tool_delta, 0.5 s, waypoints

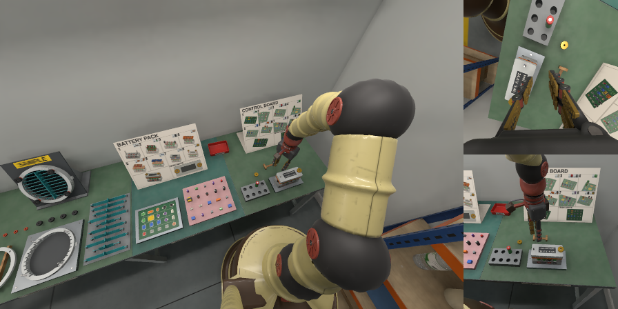R 263 797 464, 0 100 0, -67 0 74, 38. Base. Camera 941, 0 83 56, 100 0 0

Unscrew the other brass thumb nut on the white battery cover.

R479477498500500568500 B500500500
